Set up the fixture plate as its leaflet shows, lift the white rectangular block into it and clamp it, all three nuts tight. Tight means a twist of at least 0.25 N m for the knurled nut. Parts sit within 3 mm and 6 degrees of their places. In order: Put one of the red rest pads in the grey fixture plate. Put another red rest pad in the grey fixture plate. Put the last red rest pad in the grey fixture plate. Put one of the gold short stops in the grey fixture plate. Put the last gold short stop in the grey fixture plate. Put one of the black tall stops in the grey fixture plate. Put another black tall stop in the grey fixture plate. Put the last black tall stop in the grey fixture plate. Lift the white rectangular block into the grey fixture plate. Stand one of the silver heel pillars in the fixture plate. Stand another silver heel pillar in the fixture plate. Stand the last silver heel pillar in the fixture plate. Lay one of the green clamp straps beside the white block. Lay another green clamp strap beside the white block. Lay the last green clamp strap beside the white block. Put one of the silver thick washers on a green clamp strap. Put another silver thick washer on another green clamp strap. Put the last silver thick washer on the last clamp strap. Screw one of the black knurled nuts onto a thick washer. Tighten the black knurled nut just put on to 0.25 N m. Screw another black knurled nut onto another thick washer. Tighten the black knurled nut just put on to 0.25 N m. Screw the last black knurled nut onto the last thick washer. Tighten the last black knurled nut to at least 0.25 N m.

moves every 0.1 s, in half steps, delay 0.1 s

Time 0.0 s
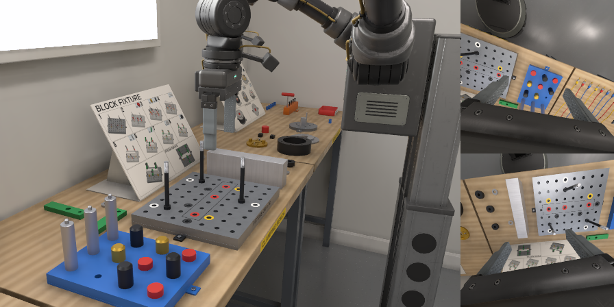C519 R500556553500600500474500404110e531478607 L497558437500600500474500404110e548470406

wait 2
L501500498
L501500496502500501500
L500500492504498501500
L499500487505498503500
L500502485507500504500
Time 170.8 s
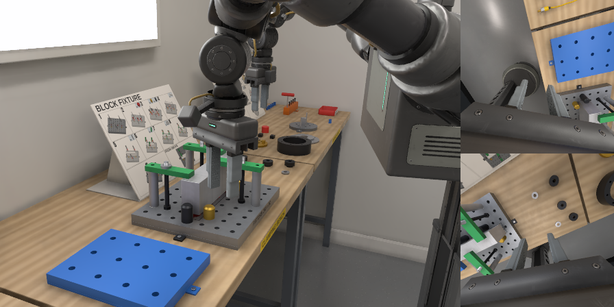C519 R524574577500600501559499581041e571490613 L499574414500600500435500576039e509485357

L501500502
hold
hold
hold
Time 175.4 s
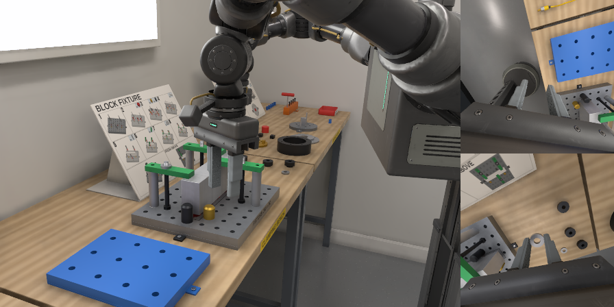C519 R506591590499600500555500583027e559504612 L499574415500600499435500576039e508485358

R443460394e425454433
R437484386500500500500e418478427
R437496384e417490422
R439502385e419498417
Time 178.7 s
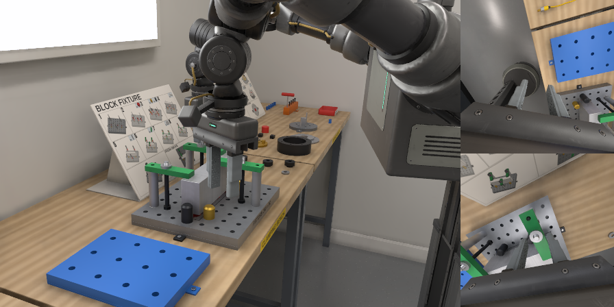C519 R482589545500600501555500583039e526499580 L499574415500600500435500576039e508485358

R580466550e563472566
R601490564
R606498567
R604500567
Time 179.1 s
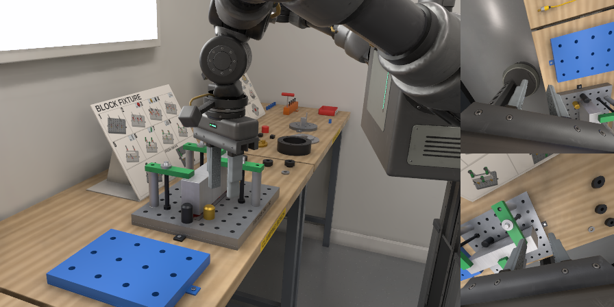C519 R499583556499600501555500583045e539494593 L499574415500600500435500576039e508485358

R606500567
R609500566
R608500568e610510562
R610508568e616510553
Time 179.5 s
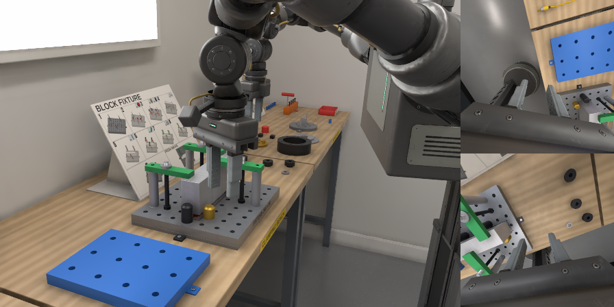C519 R522583570499600501555500583045e560497610 L499574414500600500435500576039e508485358

R607518565e617532549
R594540558
R579568548
R557596536
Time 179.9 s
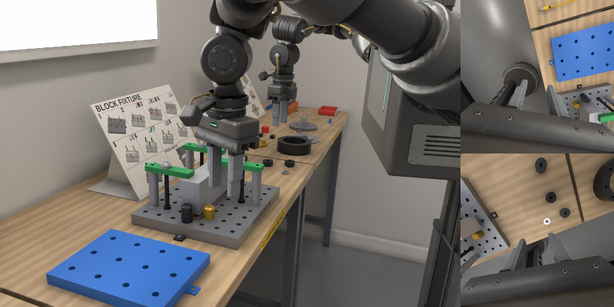C519 R543589583499600500555500583045e585504621 L499574415500600500435500576039e508485358

R532614521
R513612507
R504604501e479550501
R500582500e485548500
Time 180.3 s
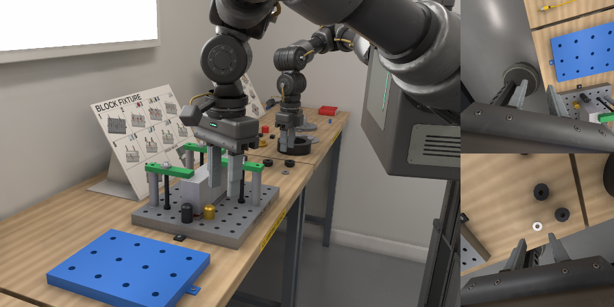C519 R549612587500600501555499583045e590517624 L499574415500600500435500576039e508485358

R502556501e494536500 Le501502498
R500528500e501520498
R500510500
R498502499
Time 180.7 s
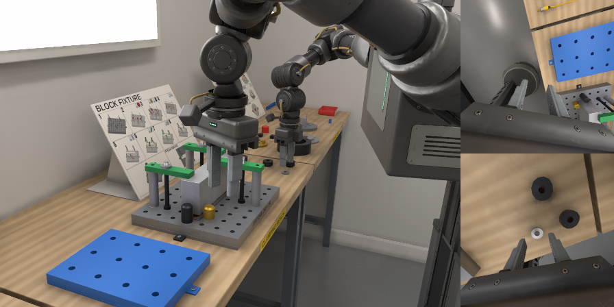C519 R550623587500600501555499583045e588524624 L499574415500600500435500576039e509485358

hold
hold
hold
R502516501
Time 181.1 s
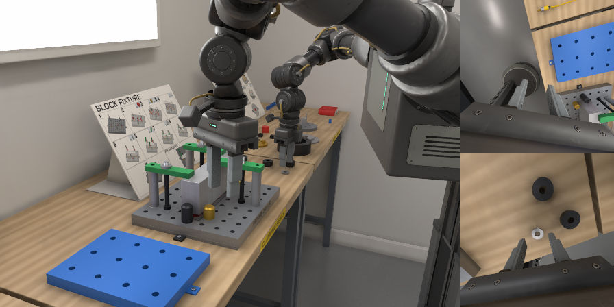C519 R549623587500600501555500583045e588525624 L499574415500600500435500576039e508485358

R502532501
R500538500e494522498
R500536500
R502522499
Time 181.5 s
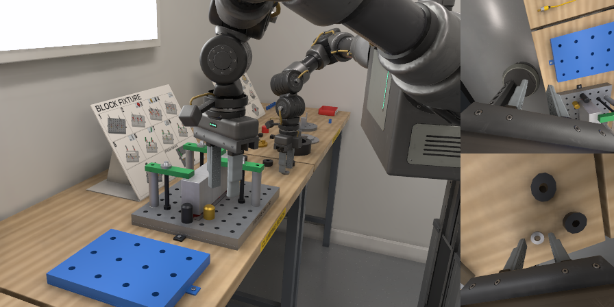C519 R550629587500600501555500583045e586528623 L499574415500600500435500576039e508485358

R500508500
hold
R500498500500500500470
hold
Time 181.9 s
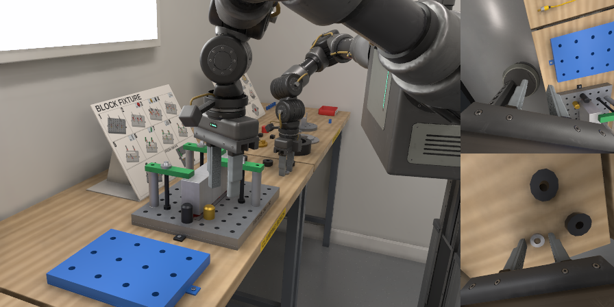C519 R550631587500600501555500583045e586529623 L499574415500600500435500576039e508485358

R500500500
hold
hold
hold
hold
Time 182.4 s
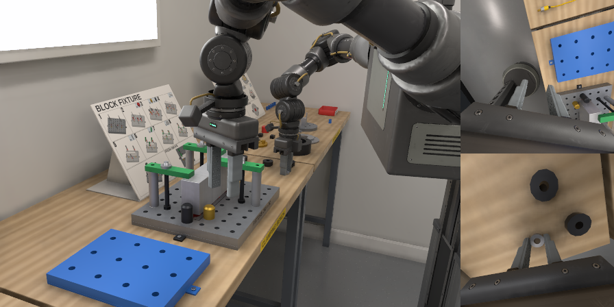C519 R550631587500600501555500583027e586529623 L499574415500600500435500576039e508485358

hold
R500486500
R500468500
R500440500
R501414498
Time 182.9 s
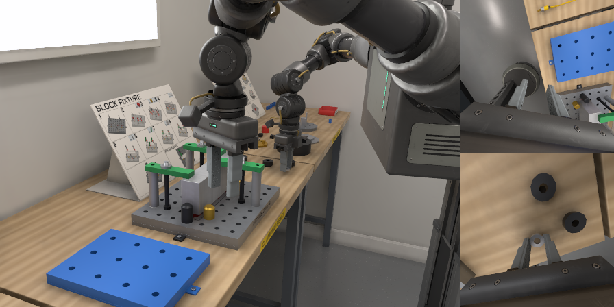C519 R550626587500600501555500583027e587528624 L499574415500600500435500576039e508485358

R500392500
R500382500
R500404500e513464499
R499430498e501458498
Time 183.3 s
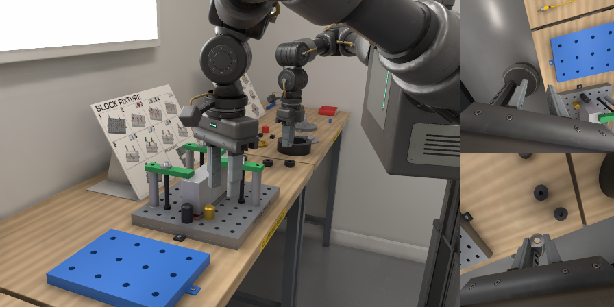C519 R549604587499600500555500583027e593522624 L499574415500600500435500576039e508485358

R496440499e497454495
R497442497e501446496
R483436479e476434488
R463424453e442416477
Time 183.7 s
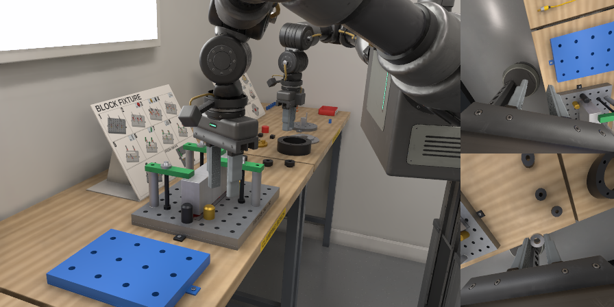C519 R549591586499600500555500583027e594512624 L499574415500600499435500576039e508485358

R443442427
R427472408
R423494399
R425500393
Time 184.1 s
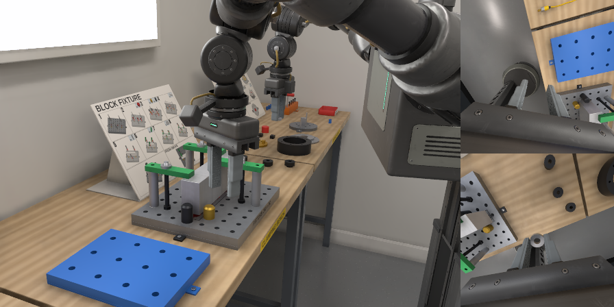C519 R536581570500600502555498583027e575495616 L499574414500600500435500576039e508485358

R435502392e383464420
R440500389e390468409
R444500384e398478407
R449502379e406486401
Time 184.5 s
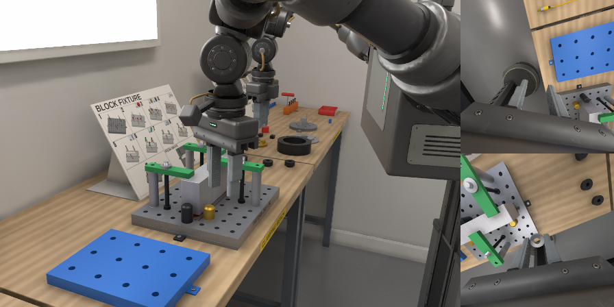C519 R522581547501600501555499583027e549486598 L499574415500600499435500576039e508485358

R455502379e415490397
R461500380e426494396
R469512390e437506403
R476526409e448518416
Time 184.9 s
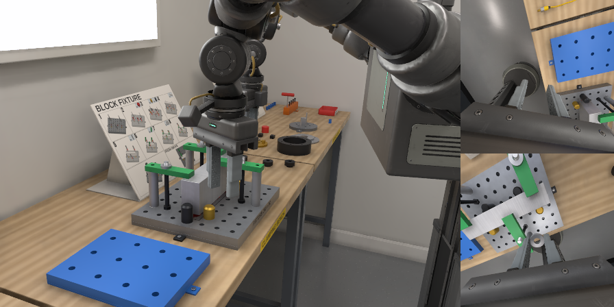C519 R513581521500600501555499584027e530483576 L499574415500600500435500576039e508485358

R486534443
R494534476
R499524496
hold
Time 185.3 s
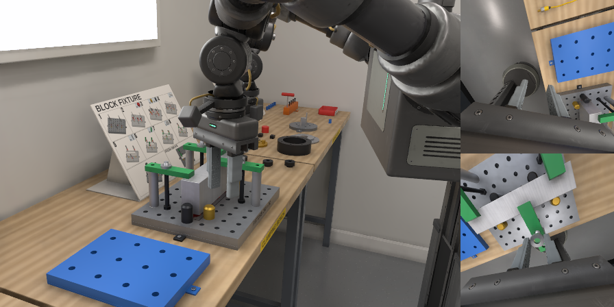C519 R510588510500600501555499583027e521488563 L499574414500600500435500576039e508485358

hold
hold
R500508500
R499516502
